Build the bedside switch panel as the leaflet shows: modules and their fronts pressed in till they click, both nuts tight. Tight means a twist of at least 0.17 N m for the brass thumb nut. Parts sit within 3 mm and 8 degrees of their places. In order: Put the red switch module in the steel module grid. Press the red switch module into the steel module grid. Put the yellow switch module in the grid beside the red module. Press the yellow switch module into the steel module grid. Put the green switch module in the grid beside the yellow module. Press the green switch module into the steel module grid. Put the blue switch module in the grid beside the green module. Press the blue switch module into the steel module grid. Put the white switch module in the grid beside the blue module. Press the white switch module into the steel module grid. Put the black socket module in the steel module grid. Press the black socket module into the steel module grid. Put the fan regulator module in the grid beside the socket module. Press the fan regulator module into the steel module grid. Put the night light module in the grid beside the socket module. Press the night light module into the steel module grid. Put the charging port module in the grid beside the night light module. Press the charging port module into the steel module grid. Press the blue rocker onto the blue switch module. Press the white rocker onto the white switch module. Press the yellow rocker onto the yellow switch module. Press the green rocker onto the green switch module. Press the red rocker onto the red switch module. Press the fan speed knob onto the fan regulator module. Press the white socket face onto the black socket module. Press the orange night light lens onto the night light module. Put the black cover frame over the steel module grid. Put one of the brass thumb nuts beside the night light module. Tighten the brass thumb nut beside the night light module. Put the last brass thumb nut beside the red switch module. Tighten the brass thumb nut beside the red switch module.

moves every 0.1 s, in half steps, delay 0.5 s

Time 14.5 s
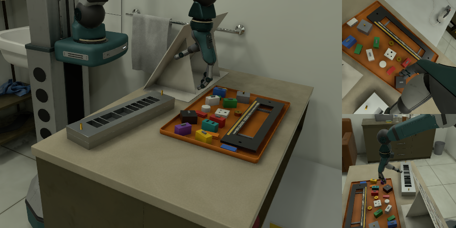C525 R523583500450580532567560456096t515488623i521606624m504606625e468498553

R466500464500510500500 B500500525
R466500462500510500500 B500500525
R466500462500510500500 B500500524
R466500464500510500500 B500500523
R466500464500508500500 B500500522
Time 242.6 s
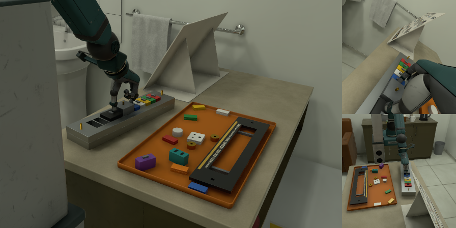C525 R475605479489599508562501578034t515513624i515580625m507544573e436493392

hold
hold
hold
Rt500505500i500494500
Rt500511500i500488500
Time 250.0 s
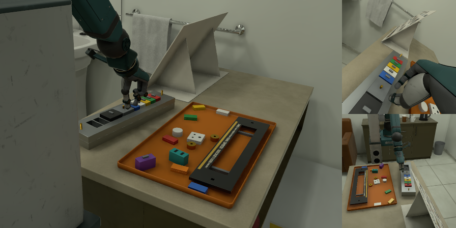C525 R482602474488599508563501578006t515531624i516562625m506543574e442491387

R513502449500508500500
R514504441500508500500
R515502435500510500500
R519502430500512500500
R522502429498512499500
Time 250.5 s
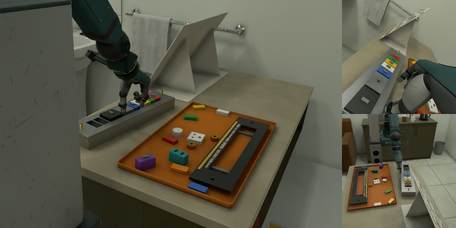C525 R483602469488599509565501576039t515510624i515584626m506543574e442490384

R521504431498510499500
R519504430498510499500
R517504429498510499500
R517504434498510499500
R518502438498510499500
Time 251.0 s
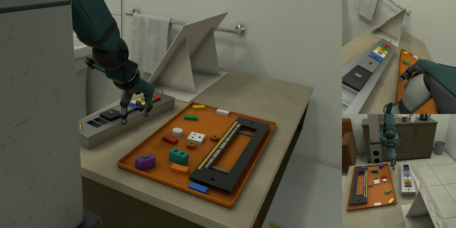C525 R486603453489599511572500570040t515509624i515584626m506543574e441486376

R517500444498508499500
R515500450496506498500
R515502461498506499500
R513502469498506499500
R509502478
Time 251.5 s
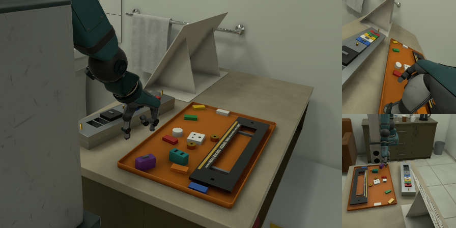C525 R491604435491599511578500563040t515509624i515584626m506543574e440482368

R506500485498502499500
hold
R503500497
hold
hold
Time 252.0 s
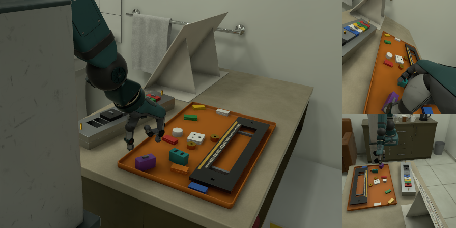C525 R495604424493599510582500557040t515509624i515584626m506543574e440481363

R501504498
R501510498
R500518496500502500500
R500526496
R502530496
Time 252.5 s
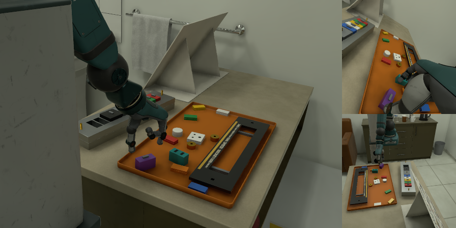C525 R496604422493599509583500556040t515509624i515584626m506543574e440481363

R503532499
R503526499
R500516500
R500508500
hold
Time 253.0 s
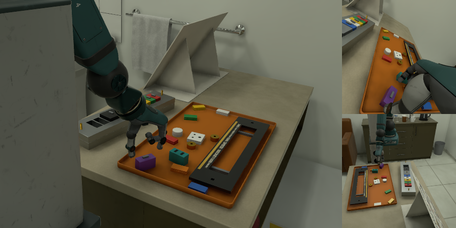C525 R496608421493599509583500556040t515509624i515584626m506543574e442482365

R500500500
hold
Rt500506500i500496500
hold
Rt500505500i500496500
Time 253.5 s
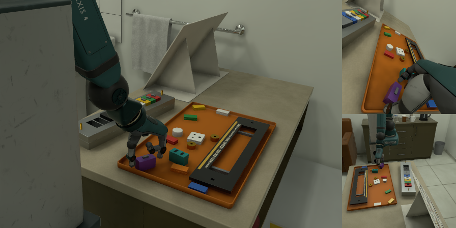C525 R496613421493599509583500556040t515509624i515584626m506543574e446484368

Rt500504500i500495500
Ri500495500
Rt500503500i500495500
Rt500504500i500494500
Rt500504500i500494500
Ri500495499
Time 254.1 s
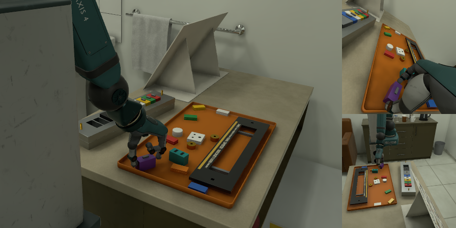C525 R496613421493599509583500556032t515515624i515580626m506543574e446484368

Rt501511498i501489497m500500498
Rt501519496i502482495m500500497
Rt501520495i502481495m500500497
Rt501521495i502480495m500500497
Rm500500497
Rm500500497
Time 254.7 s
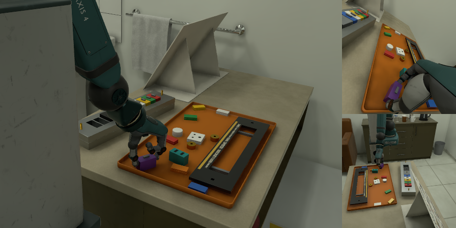C525 R496613421493599509583500556026t515518625i515574626m506543574e446484368

Rm500500497
hold
R500498500m500500497
R500492500
R501484498
R499470497m500501498
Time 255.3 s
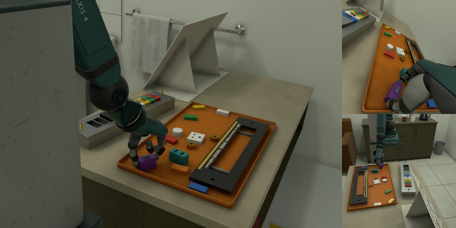C525 R496613421493599509583500556024t515519624i514573625m506543569e446484368

R497454501
R489442511500496500500
R479440524500492500500
R461456546502486501500
R446474566502480501500
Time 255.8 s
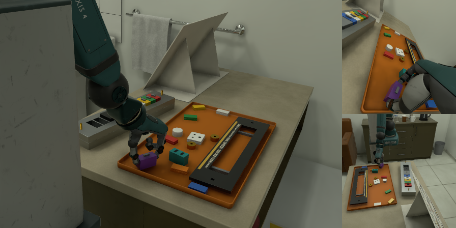C525 R496612421493599509583500556024t515519624i514573625m506543565e445483367

R437490571500476500500
R434496568500476500500
R433500561502478501500
R435502555502480501500
R440500548502482501500
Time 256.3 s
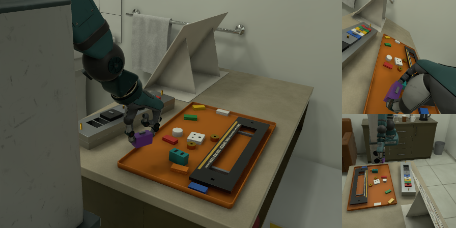C525 R491599426493599510580500560025t515519624i514573625m506544563e435479360

R446498540502486501500
R460498527502490501500
R473498517502494501500
Rt500520496i504480496m500501499
R494500504
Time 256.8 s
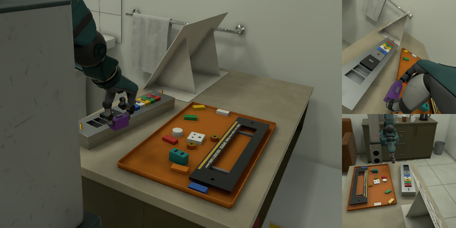C525 R476597442492599508566499575025t515519624i514573625m506544563e432479364

hold
hold
hold
B507500500
B519500500
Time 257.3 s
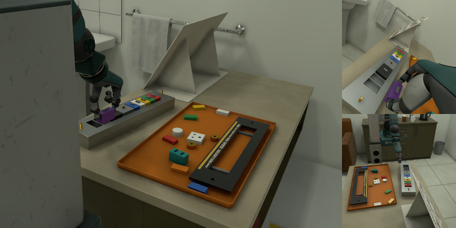C525 R467597448491599508560499580025t515519624i515573625m506545563e431480366

B532500500
Rt503520496 B543500500
B553500499
B560500499
B564500500
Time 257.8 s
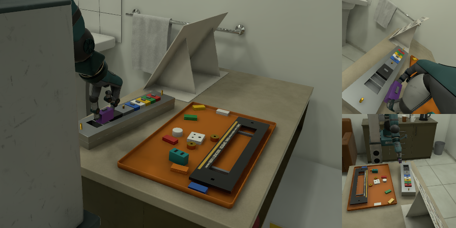C525 R466597448490599509560499580025t513519624i516573626m506545562e430480366

B564500500
B561500500
B555500499
Rt503521496 B548500499
B537500500
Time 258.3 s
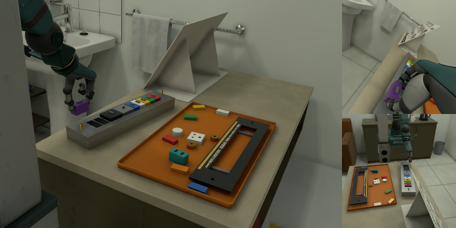C525 R445597460491599509560499580025t514519624i516573626m506545562e409480378

B524500500
B511500500
B504500497
B504500492
Rt503520495i501480495 B509500484
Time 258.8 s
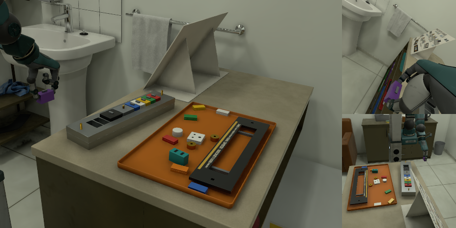C525 R418597474491599509560499580025t514519624i516573626m506545562e382480392

B513500477
B517499470
B521499463
R500500500 B525499458
R500500500 B529499453
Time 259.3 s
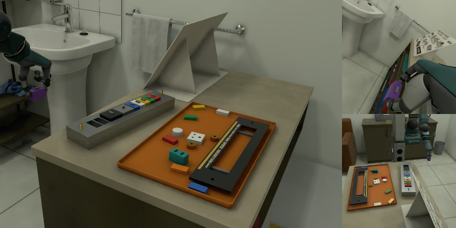C525 R413597477491599509561499580025t515519624i516573626m506545562e376480396

B532498447
B535498441
R500500500 B538498437
B541497432
B543497427
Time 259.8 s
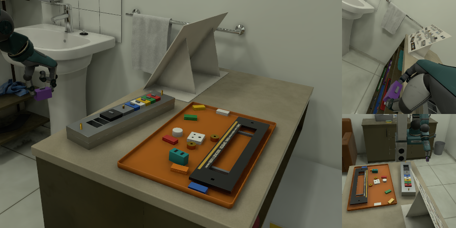C525 R418597477492599510570499572025t516519624i515573625m506545562e371480401

B545497425
B547497422
B549496419
B550496416
Rt500520496 B550496416
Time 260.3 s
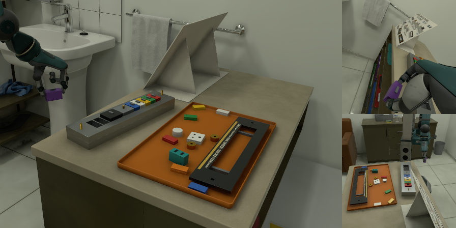C525 R426597476494599511584499554025t516519624i515573625m506545562e364480412

R501500498 B551496415
R501500498 B552496414
B552496414
B551495415
B549496417
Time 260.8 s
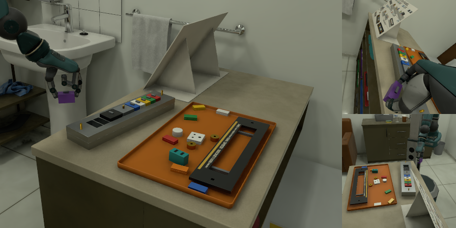C525 R436597473498599512596499528025t516519624i515573625m506545562e358480429

B549496419
B547496422
B546496423
B543496429
B542496432
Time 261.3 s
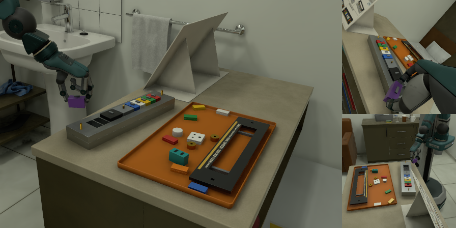C525 R444597467501599512600499499025t515519624i515573625m506545562e357480449

B539497437
B536497442
B532497447
B529498453
R500500500 B526498460
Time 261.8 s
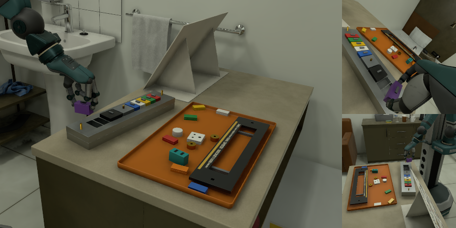C525 R451597456505599511594499467025t515519624i515573625m506545562e362480467

B522498465
R500500500 B518498471
B514499479
B510499485
R502500501 B506499490
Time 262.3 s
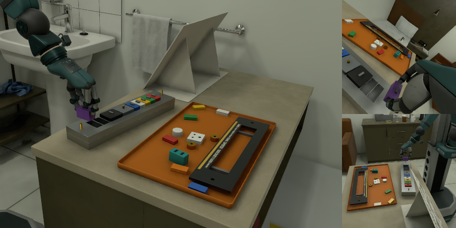C525 R454597449508599510585499447025t515519624i515573625m506545562e369480478

R500500500 B504499495
B510499498
B521499499
B528499503
B522499508
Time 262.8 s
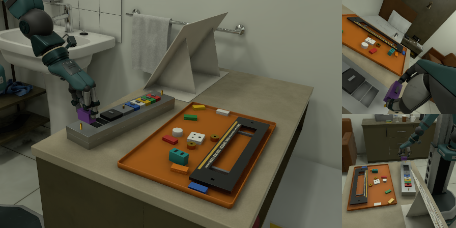C525 R455597446509599509579499439025t515519624i515573625m506545562e374480483

hold
hold
hold
hold
hold
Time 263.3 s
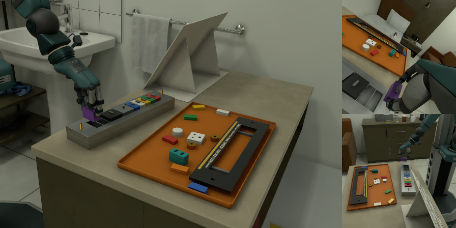C525 R458597451509599509578499437025t515519624i515573625m506545562e378480490

hold
hold
hold
R497506503 B500500500
R493514506499498502500
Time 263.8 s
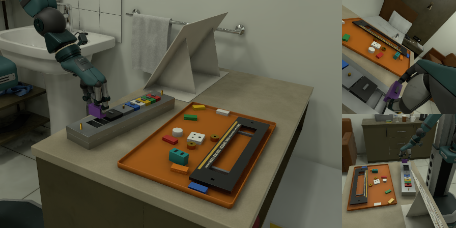C525 R460597454509599509579499438025t515519624i515573625m506545562e379480492

R492522509499496502500
R492526509499496502500
R494522508499496502500
R495516507
R497510503t500520495i503480495
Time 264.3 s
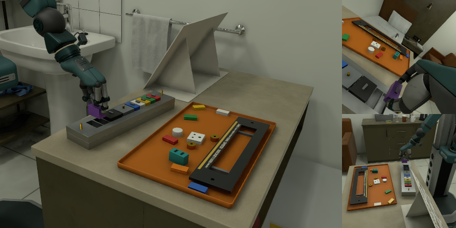C525 R460597454509599509579499438025t515519624i515573625m506545562e379480492

hold
R500500500
hold
hold
R500502500503504499500
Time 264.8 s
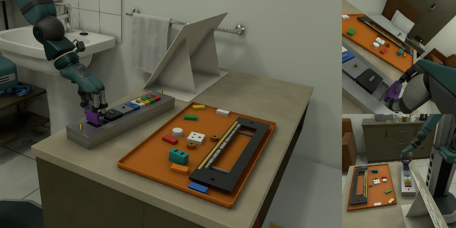C525 R458603456507599508580500441025t515519624i515573625m506545562e382481491

R498506499503508497500
R499506497503506497500
hold
hold
hold
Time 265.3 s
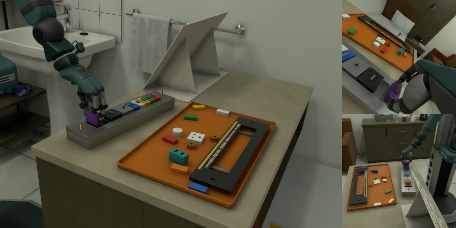C525 R458603456507599509580500441025t514519624i515573626m506545562e382481491

Rt503520496
hold
hold
hold
R499500502501502498500
hold
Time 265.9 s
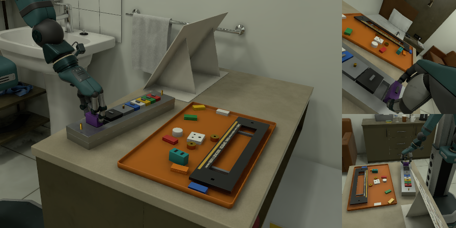C525 R458604456509599510578500438025t514519624i515573626m506545562e383481490

R500502500
R500504500
R500506500
hold
R500504500
